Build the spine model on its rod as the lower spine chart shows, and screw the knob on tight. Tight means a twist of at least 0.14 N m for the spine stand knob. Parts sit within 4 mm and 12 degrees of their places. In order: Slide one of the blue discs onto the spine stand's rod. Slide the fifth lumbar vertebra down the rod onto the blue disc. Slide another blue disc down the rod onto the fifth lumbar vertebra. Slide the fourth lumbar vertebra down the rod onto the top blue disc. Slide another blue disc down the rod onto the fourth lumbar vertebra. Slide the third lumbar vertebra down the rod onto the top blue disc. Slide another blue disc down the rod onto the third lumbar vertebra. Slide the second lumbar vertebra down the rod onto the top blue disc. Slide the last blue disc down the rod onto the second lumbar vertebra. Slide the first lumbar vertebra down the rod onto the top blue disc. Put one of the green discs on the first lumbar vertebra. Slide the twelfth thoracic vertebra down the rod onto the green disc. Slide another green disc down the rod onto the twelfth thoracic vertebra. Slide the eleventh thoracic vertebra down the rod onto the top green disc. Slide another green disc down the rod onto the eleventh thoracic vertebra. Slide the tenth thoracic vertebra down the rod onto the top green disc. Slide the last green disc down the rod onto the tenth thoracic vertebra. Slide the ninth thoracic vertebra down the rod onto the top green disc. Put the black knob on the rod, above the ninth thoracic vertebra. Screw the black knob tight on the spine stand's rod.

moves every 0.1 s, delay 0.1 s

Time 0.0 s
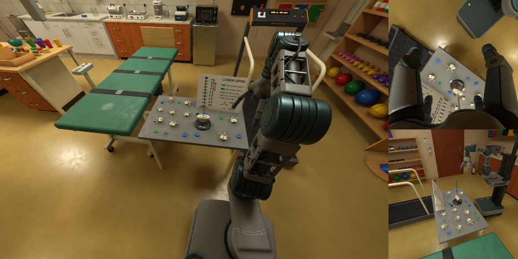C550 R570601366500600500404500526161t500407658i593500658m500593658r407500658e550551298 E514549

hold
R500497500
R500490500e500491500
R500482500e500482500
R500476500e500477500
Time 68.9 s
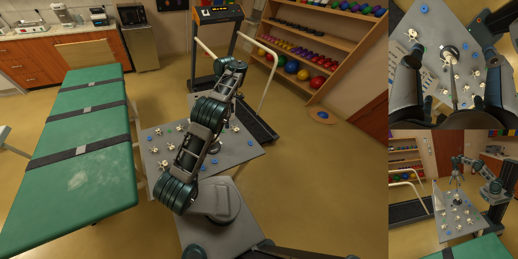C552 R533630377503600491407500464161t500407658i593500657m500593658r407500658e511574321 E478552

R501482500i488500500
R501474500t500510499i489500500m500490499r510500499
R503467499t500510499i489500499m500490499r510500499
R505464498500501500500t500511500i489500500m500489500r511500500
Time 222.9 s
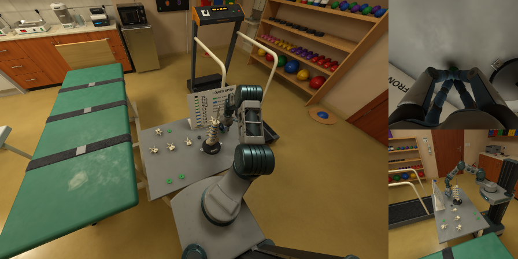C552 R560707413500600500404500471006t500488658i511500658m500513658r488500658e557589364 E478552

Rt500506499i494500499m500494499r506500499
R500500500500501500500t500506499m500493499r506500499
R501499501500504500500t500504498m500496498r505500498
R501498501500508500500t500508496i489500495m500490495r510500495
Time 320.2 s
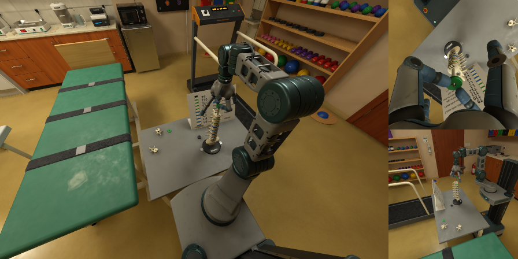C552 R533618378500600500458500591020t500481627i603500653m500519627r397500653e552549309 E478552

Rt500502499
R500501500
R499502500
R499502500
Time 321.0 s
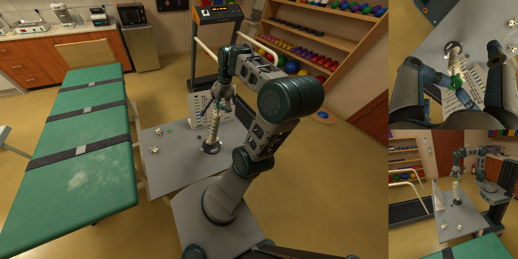C552 R533619378500600500458500591020t500481627i603500653m500519627r397500653e552549309 E478552

R500503500
R500503501
R500503501
hold
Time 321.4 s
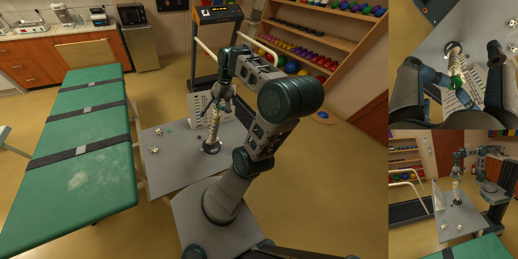C552 R533620378500600500458500591020t500481627i603500653m500519627r398500653e552550309 E478552

R500502501
R500502501
R500503501
hold
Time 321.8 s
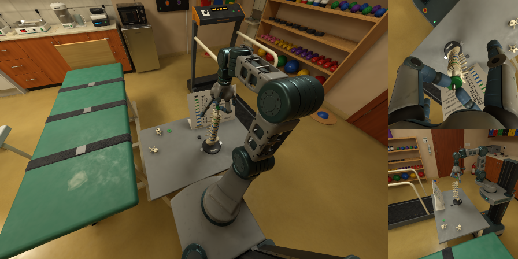C552 R533621378500600500458500591020t500481627i603500653m500519627r398500653e552550309 E478552

R500502501
R500503501
hold
R500502501
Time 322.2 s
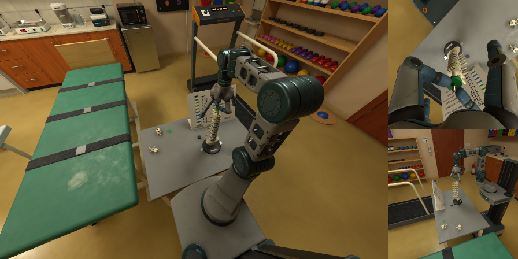C552 R533622378500600500458500591020t500481627i603500653m500519627r398500653e552550309 E478552

hold
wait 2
R500502501
R500503501
R499505501
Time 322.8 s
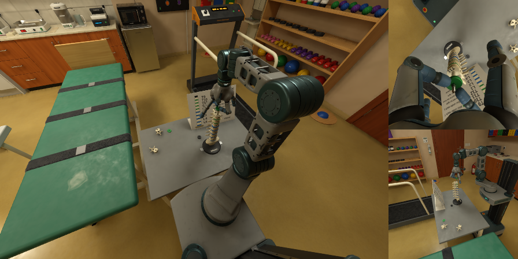C552 R533622378500600500458500591020t500481627i603500653m500519627r398500653e552550309 E478552

R499506500
R500508501
R500508501
R500507501
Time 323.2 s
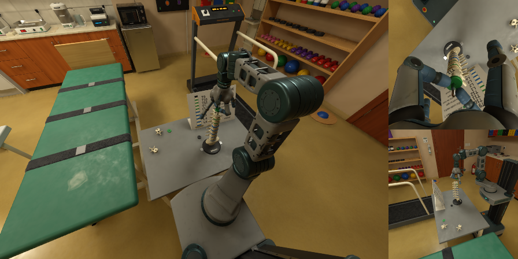C552 R533625378500600500458500591020t500481627i603500653m500519627r398500653e552550310 E478552

R500506500
R500504500
R499503500
hold
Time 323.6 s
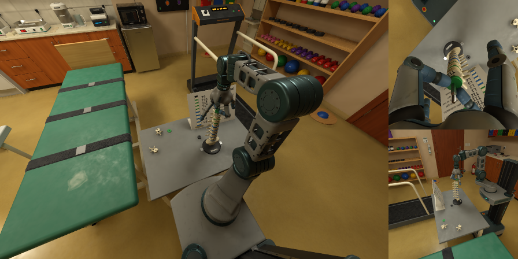C552 R533627378500600500458500591020t500481627i603500653m500519627r398500653e552550310 E478552

hold
hold
R500500501t500500503i501500499m500500503r498500499
Rt500486519i506500496m500514519r493500496
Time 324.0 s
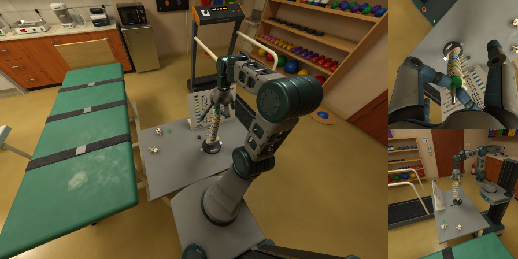C552 R533627378500600500458500591019t500481627i603500653m500519627r398500653e552550310 E478552

Rt500462531i514500491m500543532r488500492
Rt500436526i517500488m500562527r486500491
Rt500443512i516500488m500557514r484500488
Rt500465500
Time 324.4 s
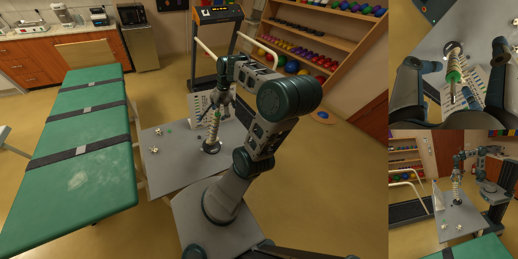C552 R533627378500600500458500591115t500431660i617500644m500564660r386500646e552550310 E478552

Rr493500495
Rt500494498m500509497r497500497
Rm500506498
R500497500t500510499m500491498
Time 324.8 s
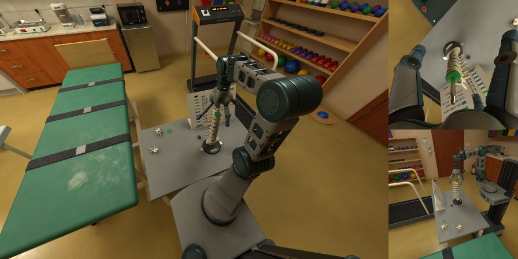C552 R533627378500600500458500591161t500408658i624500638m500590658r376500638e552550310 E478552

R500492500
R500483500t500511500m500489500
R499473499t500511500m500489500
R497464500t500512500m500488500
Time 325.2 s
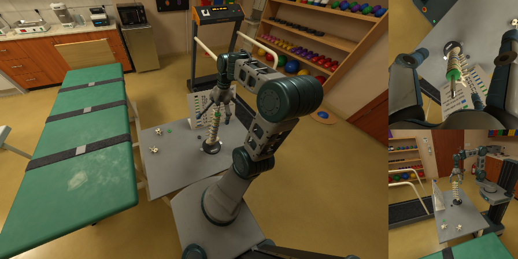C552 R533621378500600500458499591139t500421658i624500638m500579658r376500638e552549309 E478552

R495456501t500511500m500489500
R490452503499502500500t500511500m500489500e495500509
R483454505499507500500t500512500m500489500
R473465509499511500500t500511500m500489500
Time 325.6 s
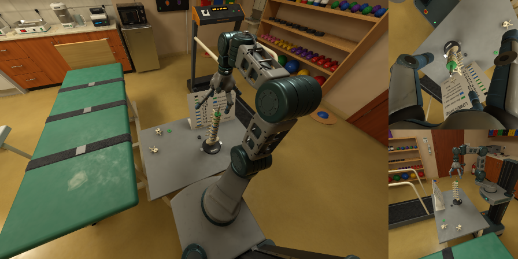C552 R530604379500600500460500592114t500434658i624500638m500567658r376500638e550550311 E478552

R460482514500512500500t500511500m500489500
R453497516500513499500t500512500m500488500
R452508516500514500500t500512500m500488500
R453514516500514500500t500512500m500488500
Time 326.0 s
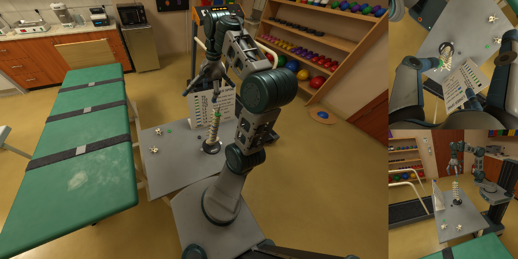C552 R514597385500600500478500598086t500449658i624500638m500554658r376500638e540551322 E478552

R454517516500513500500t500506500m500489500
R454519515500513500500t500505500m500494500
R454521514500513501500m500498499
R454523513501513501500t500506498i497500502m500494498r502500502
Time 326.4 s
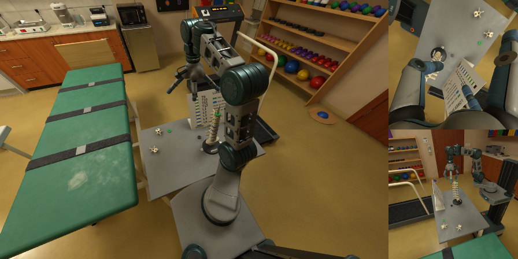C552 R492606392500600499500501600065t500459658i624500638m500543658r376500638e528553331 E478552

R454524514501513500500t500501500i501500500m500498500r500500499
R454524515501513500500t500499500
R455524515501513500500r499500499
R457524514501513501500e470512519
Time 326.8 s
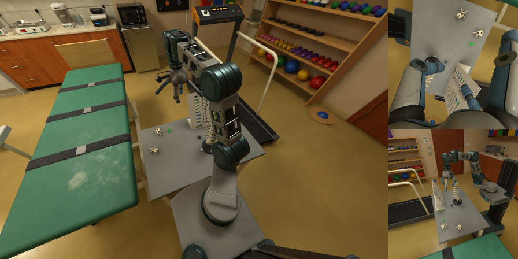C552 R473616398501600499520500598062t500460657i624500638m500541658r376500638e513558340 E478552

R458526515501514501500
R459528514501514501500
R461531513501513501500
R464533513500513501500
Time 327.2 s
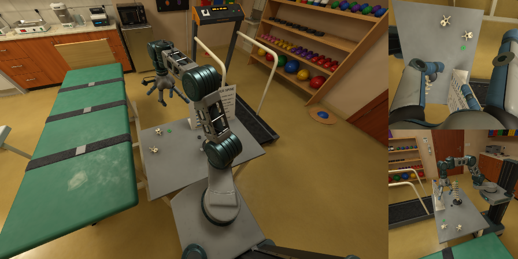C552 R458626404501600500537500593063t500459657i624500638m500541658r376500638e500564348 E478552

R465536513500513500500
R466539513501513500500
R468541511501513501500
R471542510501513501500
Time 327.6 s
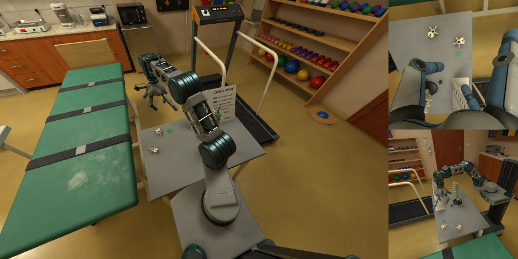C552 R443641409501600499554500584063t500459657i624500638m500541658r376500638e487574355 E478552

R475543510501513501500
R477545508501513500500
R481546507501514500500
R484549506501514501500
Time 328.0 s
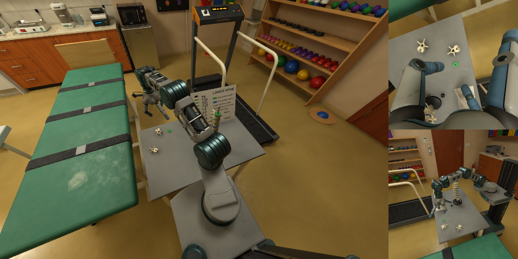C552 R432660413501600499570500572063t500459657i624500638m500541658r376500638e477586359 E478552

R487551505501513501500
R490552504501511501500
R493552504501508500500e491533506
R496547504501505501500
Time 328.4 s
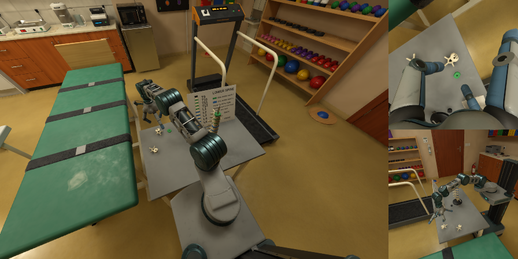C552 R427681414500600500581500558063t500459657i624500638m500541658r376500638e471599362 E478552

R498539503
R499528501
R499517500500499500500
R500508501
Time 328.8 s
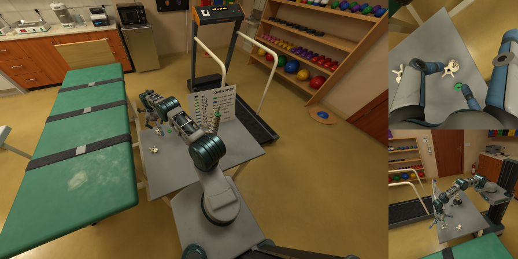C552 R426696415500600500583500556063t500459657i624500638m500541658r376500638e469607363 E478552

hold
hold
R500500500
hold
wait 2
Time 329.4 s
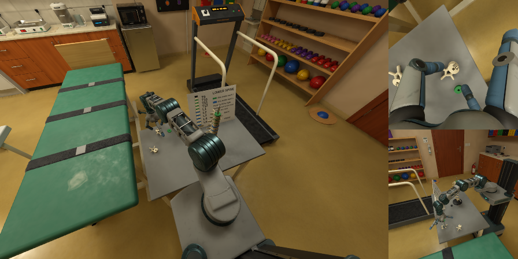C552 R426698415500600500583500556063t500459657i624500638m500541658r376500638e469608363 E478552

R500502500
R500506500
R499511501
R499515501
R499518501
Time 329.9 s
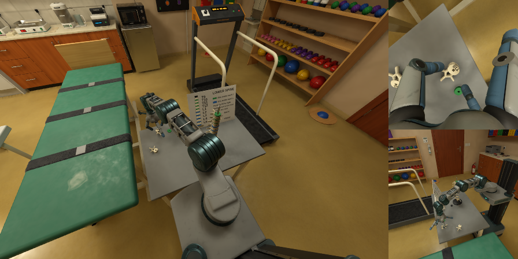C552 R426701416500600500583500556063t500459657i624500638m500541658r376500638e468612363 E478552

R500519500
R500518500
R500516500
R500511501
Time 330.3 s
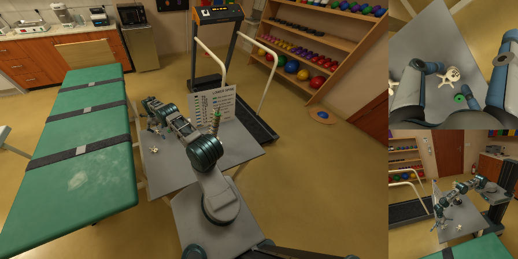C552 R425708415500600499583500556063t500459657i624500638m500541658r376500638e467618363 E478552

R500506501
R499502500
hold
hold
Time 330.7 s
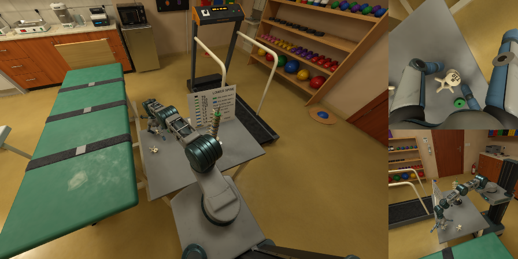C552 R425711416500600500583500556063t500459657i624500638m500541658r376500638e467619363 E478552

hold
Rt500505500m500495500
hold
Rt500505500m500494500
Rt500505500m500495500
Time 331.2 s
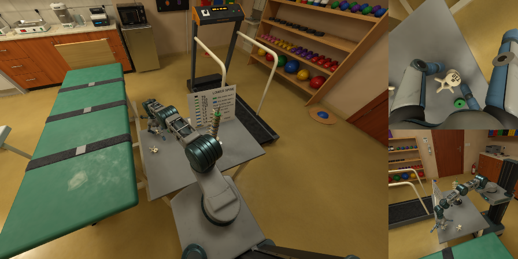C552 R425711416500600500583500556054t500464657i624500638m500537658r376500638e467619363 E478552

Rt500505500m500495500
Rt500505500m500495500
Rt500505500m500495500
Rt500505500m500495500
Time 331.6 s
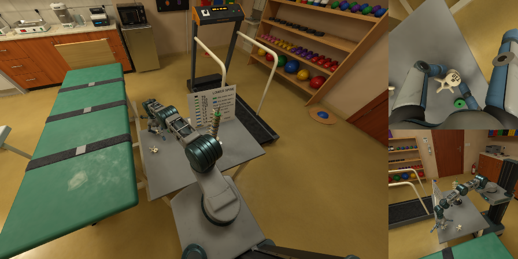C552 R425711416500600500583500556043t500470657i624500638m500531658r376500638e467619363 E478552

Rt500505500m500495500
Rt500505500m500495500
Rt500505500m500495500
Rt500502499m500496498
